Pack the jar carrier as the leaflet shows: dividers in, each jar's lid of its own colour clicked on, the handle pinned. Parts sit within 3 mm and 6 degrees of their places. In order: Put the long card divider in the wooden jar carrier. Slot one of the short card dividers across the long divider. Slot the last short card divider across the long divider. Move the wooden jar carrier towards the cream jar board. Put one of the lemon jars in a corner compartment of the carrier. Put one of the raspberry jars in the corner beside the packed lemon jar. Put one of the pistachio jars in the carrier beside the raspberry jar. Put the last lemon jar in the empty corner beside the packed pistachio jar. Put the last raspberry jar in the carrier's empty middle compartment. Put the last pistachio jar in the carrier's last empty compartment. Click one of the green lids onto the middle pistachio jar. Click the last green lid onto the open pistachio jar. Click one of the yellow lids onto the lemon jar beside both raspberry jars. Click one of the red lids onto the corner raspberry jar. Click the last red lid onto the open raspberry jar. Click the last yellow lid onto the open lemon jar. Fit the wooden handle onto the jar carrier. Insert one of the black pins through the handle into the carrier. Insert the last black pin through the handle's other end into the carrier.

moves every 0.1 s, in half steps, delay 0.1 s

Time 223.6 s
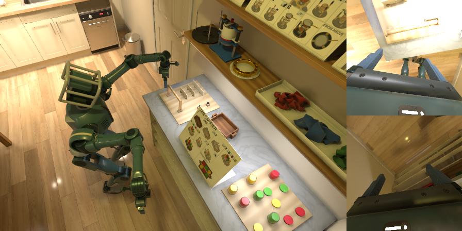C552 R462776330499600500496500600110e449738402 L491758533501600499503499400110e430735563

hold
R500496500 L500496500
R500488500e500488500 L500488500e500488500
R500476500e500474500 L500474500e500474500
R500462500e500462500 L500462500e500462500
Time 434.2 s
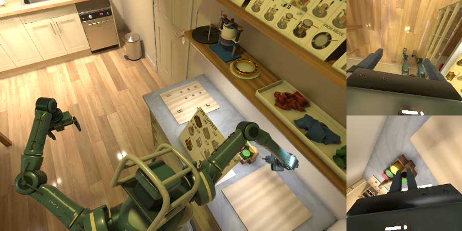C552 R644785389493586551487550414014e589697382 L370715394501600501592499540110e366693325

R496548483497538541500
R498548485497540541500
R498548482499540543500
R498546482499538543500
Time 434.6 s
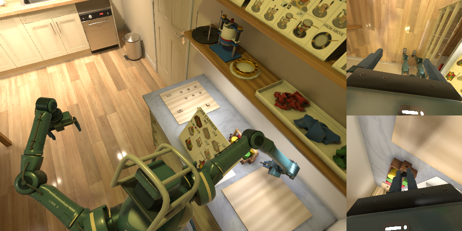C552 R644795385482583553449538423014e596706376 L370715394501600501592499540110e366693325

R498546485499540543500
R499544486497540541500
R498542485497538541500
R498540485497536538500
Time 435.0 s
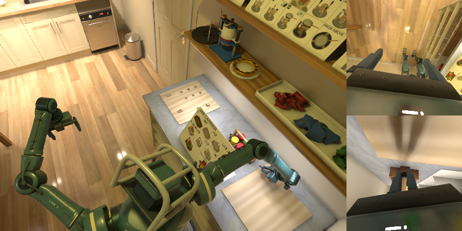C552 R643804382474577558424520439014e601714370 L370715394501600501592499540110e366693325

R497536492499532534500
R493526505500522524500
R489518515499512513500
R491510516499506504500
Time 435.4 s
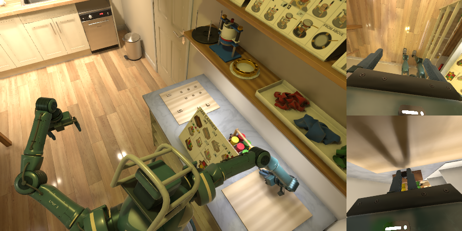C552 R642811382469571563411501455014e604723363 L370715394501600501592499540110e366693325

R495506512499502501500
R497502506
hold
hold
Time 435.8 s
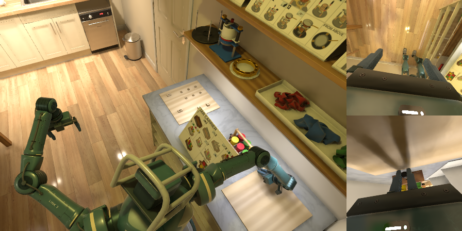C552 R641812384469572563410500456014e603722364 L370715394501600501592499540110e366693325

hold
R499500504
R495500514500498500500
R491500522
R490500523500498500500
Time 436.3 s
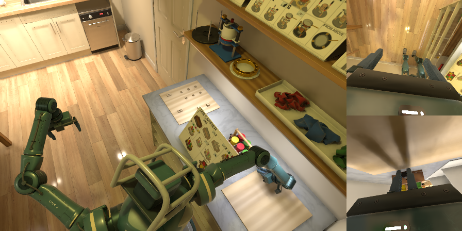C552 R640812386469571563410500455014e603721365 L370715394501600501592499540110e366693325

R491500522500498500500
R491500522
R491502522500498500500
R491502522500498500500
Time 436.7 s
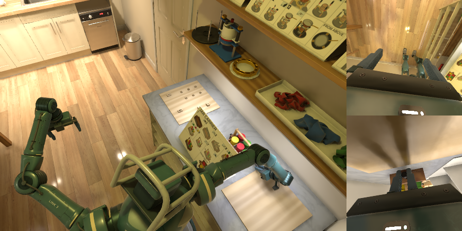C552 R638812391468571562411500454014e603720366 L370715394501600501592499540110e366693325

R492500517500498500500
R495500512
R496500504
R497500503
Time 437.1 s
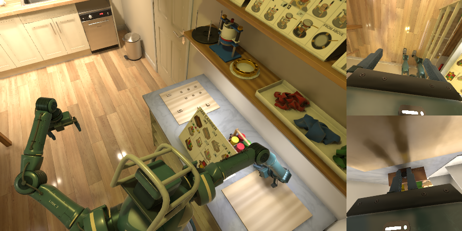C552 R637812393467571562411500453014e602719367 L370715394501600501592499540110e366693325

R497500503
R499500504
R499500504
R499500504
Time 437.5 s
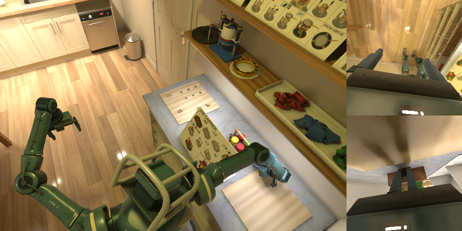C552 R636812394467571562411500454014e602719367 L370715394501600501592499540110e366693325

R497500503
R497500503
R497500503
R497500503
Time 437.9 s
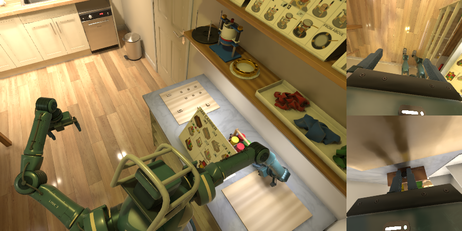C552 R636812395468571562411500454014e602718367 L370715394501600501592499540110e366693325

R497500503
hold
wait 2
R499498501
R497498506
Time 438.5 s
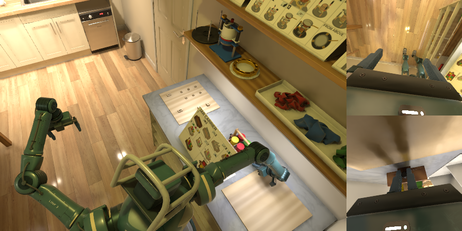C552 R636812395468571562411500454014e602718367 L370715394501600501592499540110e366693325

R495500509
R495500509
R496500507
hold
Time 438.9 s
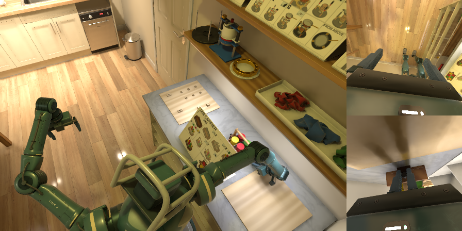C552 R635812397468572562411500454014e602717368 L370715394501600501592499540110e366693326

R499500501
hold
R497500503
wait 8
R499500504
hold
R500500503
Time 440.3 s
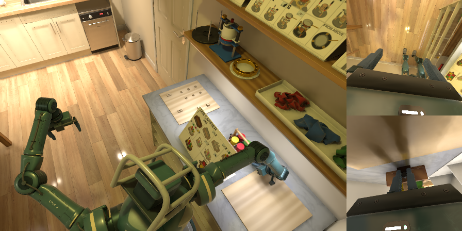C552 R635812397468572562411500454014e602717368 L370715394501600501592499540110e366693325

hold
R499500504
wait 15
R500500503
hold
R499500504
hold
hold
hold
hold
hold
hold
hold
hold
hold
hold
hold
hold
R500500503
hold
hold
R499500504
hold
hold
hold
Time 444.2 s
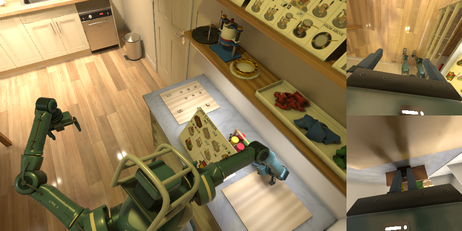C552 R635812397468572562411500454014e602717368 L370715394501600501592499540110e366693326

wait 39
R500500500500500500500
hold
hold
hold
R499500501500500500516
hold
R501500501
hold
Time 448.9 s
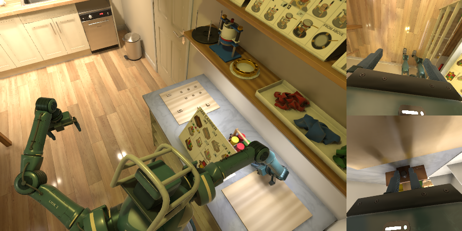C552 R635812397468572562411500454030e602717368 L370715394501600501592499540110e366693325

hold
hold
R503498494
R508492488501498501500
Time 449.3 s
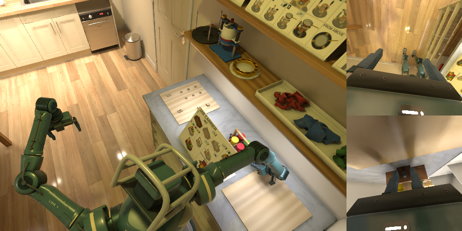C552 R635812397468572562411500454030e602717368 L370715394501600501592499540110e366693325

R513480474
R518466462
R524444457
R526430454
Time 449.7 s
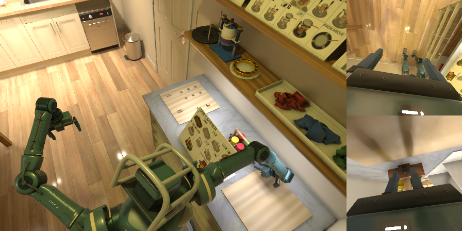C552 R638806391467571562412500453030e602717368 L370715394501600501592499540110e366693325

R525422458
R524424462
R516438471
R510458480
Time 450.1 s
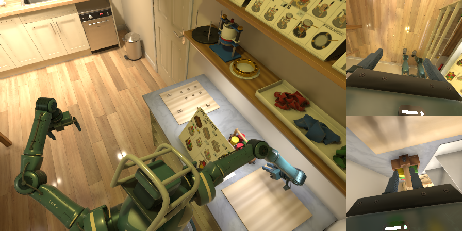C552 R643791382467571562412500453030e601714369 L370715394501600501592499540110e366693325

R504480490
hold
hold
hold
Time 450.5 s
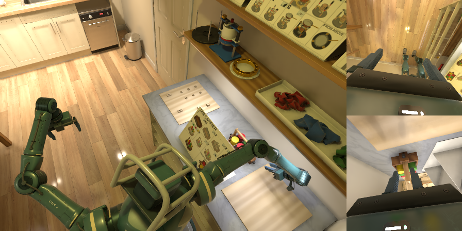C552 R644787380467571562412500453030e600713370 L370715394501600501592499540110e366693325

hold
hold
hold
hold
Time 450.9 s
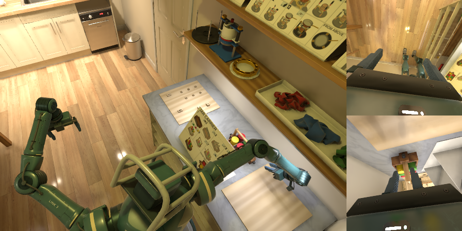C552 R644787380467571562412500453030e600713370 L370715394501600501592499540110e366693325

hold
hold
hold
hold
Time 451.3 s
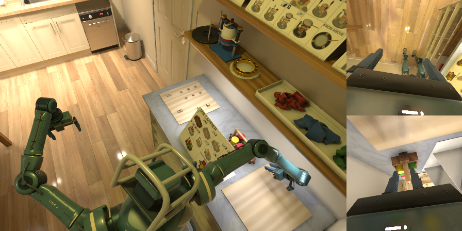C552 R644787380467571562412500453030e600713370 L370715394501600501592499540110e366693325

done
